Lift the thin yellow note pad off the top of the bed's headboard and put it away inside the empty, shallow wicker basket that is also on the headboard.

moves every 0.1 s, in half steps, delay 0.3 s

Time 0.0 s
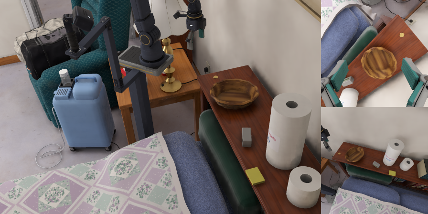C542 R518733617500600500552500585096e455654650

hold
R500500498
R501500494500496500500
R502500488500492500500
R503500480500490500500
R504500472500486500500
R505500466500482500496
R503502462500478502500
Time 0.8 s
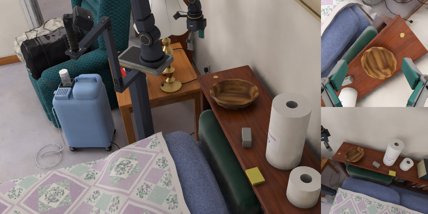C542 R519733616500600500550500587096e456654649

R504502458500476502500
R505502454500474500500
R505502450500472500497
R505504448500472502500
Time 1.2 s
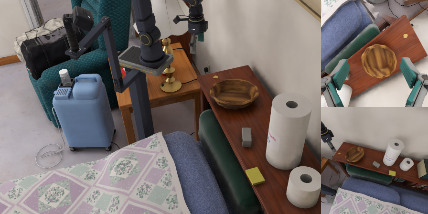C542 R519734609499600500537500593092e460653646

R506504446499472504500
R508506447499472504500
R507506449498472502497
R507506449498472502500
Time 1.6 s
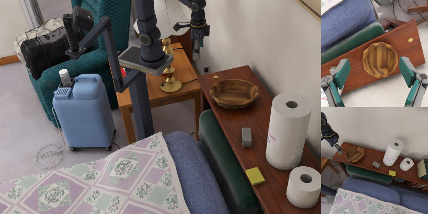C542 R521734598498600501517499598089e466653642

R510506447499472504500
R510508447499472504500
R509508449497470504497
R511508449497470506507
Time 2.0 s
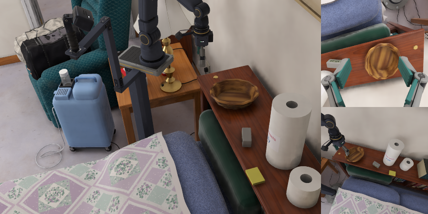C542 R522735586496600500496500600086e474654635

R509510449497472506507
R509510449497472506500
R510510447497472506500
R511512449495472505500
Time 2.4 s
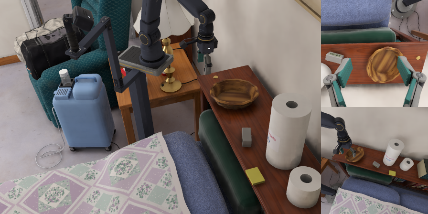C542 R525737574492600498473500596083e482656628

R511514451495472505506
R511514449495470505500
R511514449495470505508
R512514447493472505500
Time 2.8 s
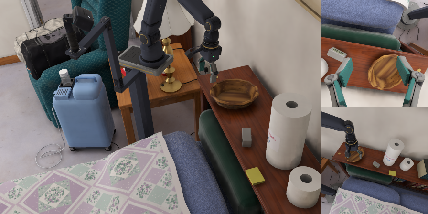C542 R527740563488599494453499588080e488660621

R514512445493472505500
R514514445493472507500
R514516447491472507497
R515518450491470505500
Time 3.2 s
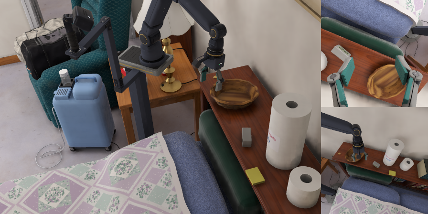C542 R529743551486598488435500576076e493664614

R515518450491470505497
R516518448489472505500
R516518448489472505500
R516520448489472505500
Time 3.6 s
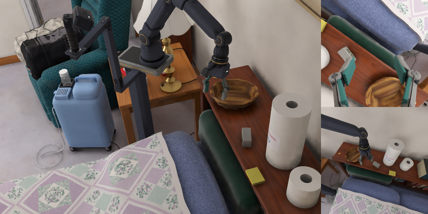C542 R533746540485597480419500559073e498669608

R518520448489470505500
R518520448487470504500
R518520448488472502500
R518522448486472502500
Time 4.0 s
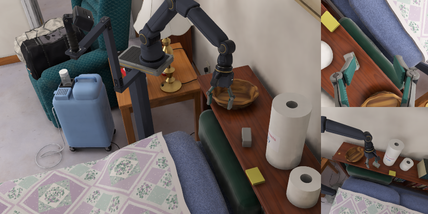C542 R536750528486594470408500540071e501674602

R517522450486472502500
R517524450486470500500
R517524450486470500500
R519524452486472500500
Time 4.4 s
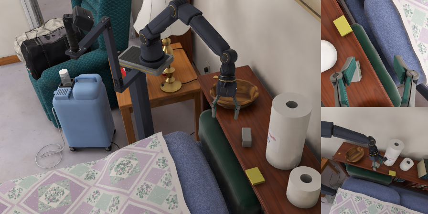C542 R540755517491591459402499519071e503679597

R519522454486474498500
R518520460486476498500
R515520464486478498500
R515518468488480496500
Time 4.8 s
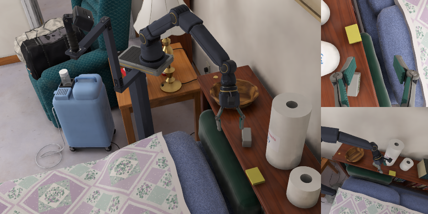C542 R544761505501586449400499497071e503685591

R512514471492484497500
R509510481494490497500
R506506487494494497500
R503504492498496500500
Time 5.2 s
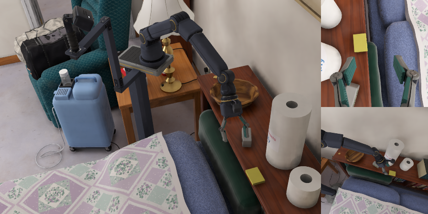C542 R548765497511581442402500480071e502689587

hold
hold
hold
R502502498498500500500
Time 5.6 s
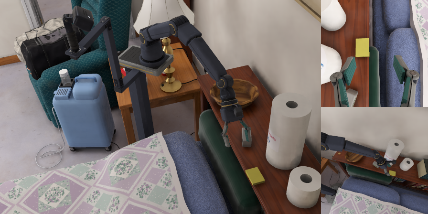C542 R549767494516579440403500474071e502692584

R507506495
R511512492498500500500
R516518486496500499500
R521524483494500497500
R523528479492500497500
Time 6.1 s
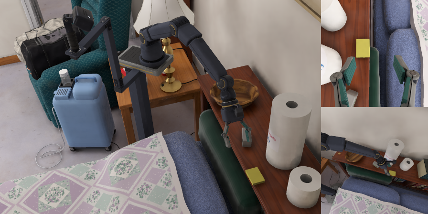C542 R550767493516578440403500474071e502693584

R524532477492500499500
R524536477492500499500
R523538479492500497500
R523542481492500497500
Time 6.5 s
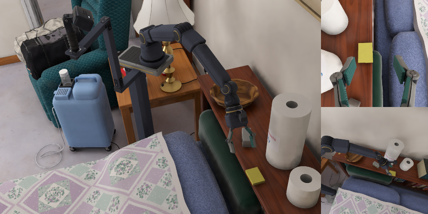C542 R554772490517576437403500474071e506699582

R523546479492500499500
R523546479492500499500
R521542483494500497500
R518536484494500497500
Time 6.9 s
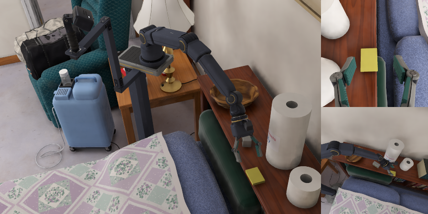C542 R559781485518572433403500474071e510711580

R514524490
R509514495
R503508496
hold
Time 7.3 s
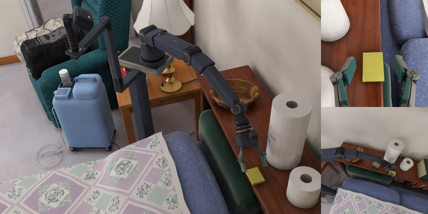C542 R564790481518569430403500475071e513726578

R500500500
hold
hold
R500502500
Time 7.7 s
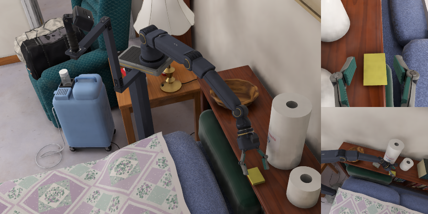C542 R565792480519568429403500474071e513730578

R500506500
R500510500
R500514500
R502518502
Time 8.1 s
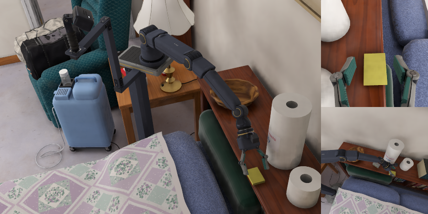C542 R565792480519568429403500474071e513730578

R502518502
R502518500
R500516500
R500512500
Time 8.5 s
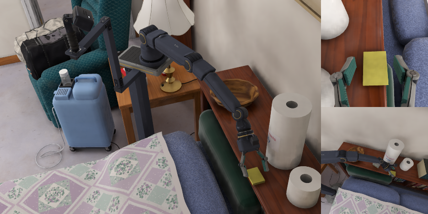C542 R565796480519568429403500474071e513732578

R500506500
R500502500
hold
hold
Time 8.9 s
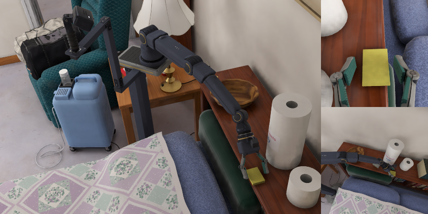C542 R565799480519568429403500474071e513736578

R498504500
R496506499500500500470
hold
hold
hold
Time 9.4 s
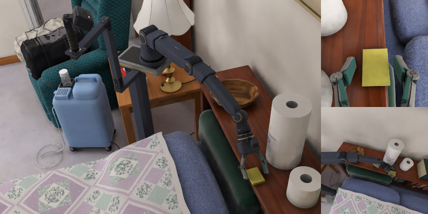C542 R565799480519568429403500474071e513736578

hold
hold
hold
hold
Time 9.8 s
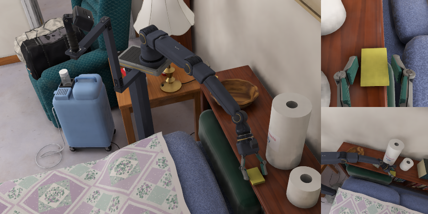C542 R565800480519568429403500474059e513736578

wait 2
R500498500
R500494502
R500488502
R501482504
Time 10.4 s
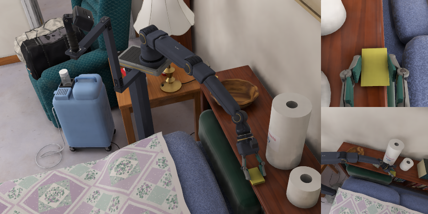C542 R565799480519568429403500474049e513736578

R501478506
R501476506
R501476506
R501476506
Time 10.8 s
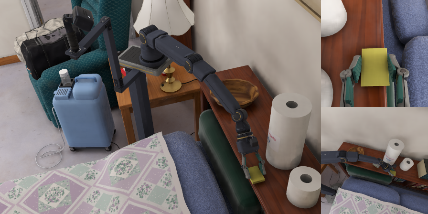C542 R565797481519568429403500474049e514732578

R501478504
R501482504
R501486504
R502492502
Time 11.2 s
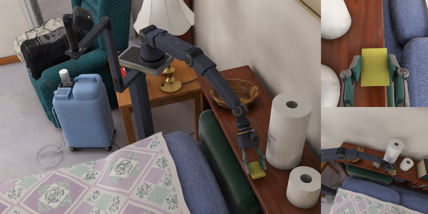C542 R565792482519568429403500474049e514726579

R500496500
R500498500
hold
hold
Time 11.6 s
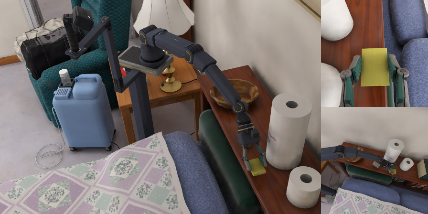C542 R565789483519568429403500474049e514723580

R500500502
R499498506
R498496512500498500500
R495494518500496500500
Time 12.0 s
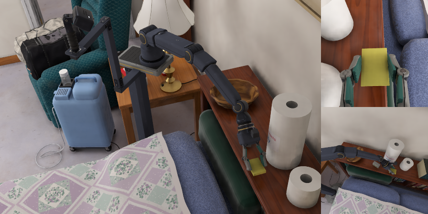C542 R565788483519568429403500474049e514722580

R494492525500496500500
R492490529500496500500
R491486535500494500500
R490484539500492500500
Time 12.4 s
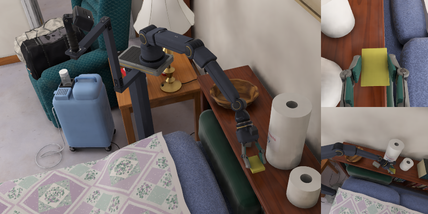C542 R564788486520568430404500473049e515718582

R493484546500490500500
R493486549502488502500
R492486553502488502500
R492486553500486500500
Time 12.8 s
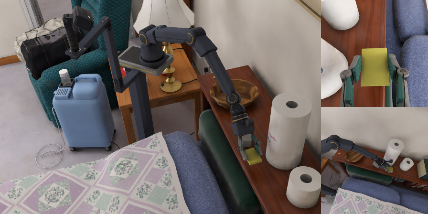C542 R563784494524568430405500467049e517707587

R492486553500486500500
R490484555502486500500
R492484555502484500500
R494486558500484502500e493464531
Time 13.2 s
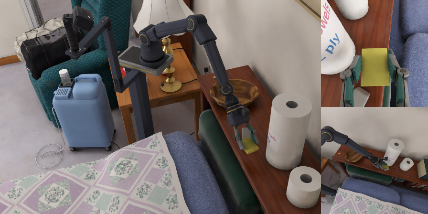C542 R561781506531568433409500458049e519697596

R495488560500484502500
R495488560500484500500
R496492558502484500500
R498494556502482500500
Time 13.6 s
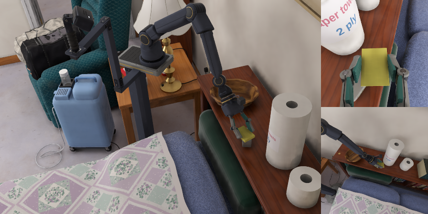C542 R559778519538568437415500448049e518688603

R500494557500482500500
R500496559500482500500
R502498559500482500500
R506498559500482500500
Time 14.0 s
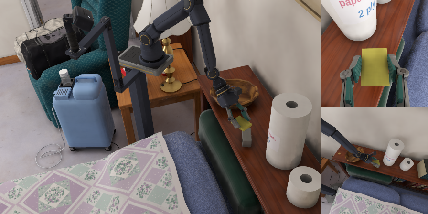C542 R558776532546568443422500437049e517681610

R506500559500482500500
R504502559502482500500
R506502559502482500500
R508502560500482500500
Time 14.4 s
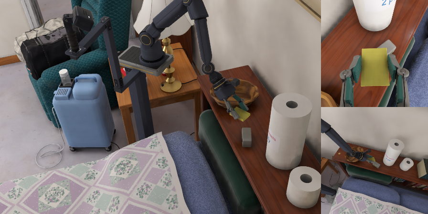C542 R559775545553568449432500427049e516677616

R508502560500482500500
R508502560500480500500
R508502560500480500500
R507504562500480500500
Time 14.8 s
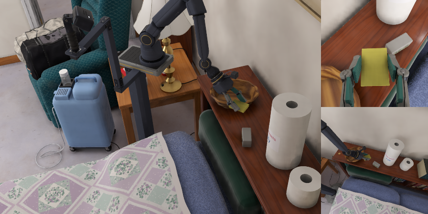C542 R560775558560568457442500419049e515674621

R507504564502480500500
R509502562502482500500
R512502558500482500500
R510502554500482500500
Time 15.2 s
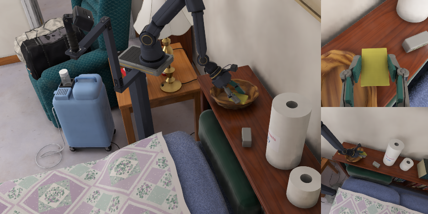C542 R561776572565568467455500411049e514672625

R509502552500484500500
R510504546500486500500
R508504542502486500500
R509502536502488500500
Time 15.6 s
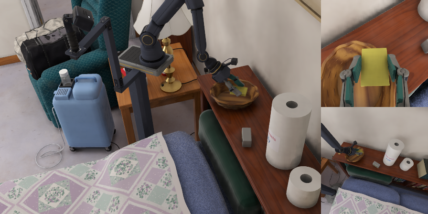C542 R563776584569568476467500406049e513671629

R508502529500490500500
R505502523500492500500
R502502514500494500500
R503500510
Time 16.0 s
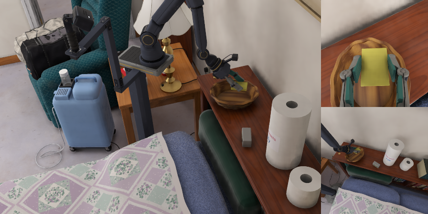C542 R565777593571568483476500403049e513670631

hold
hold
hold
R500502500
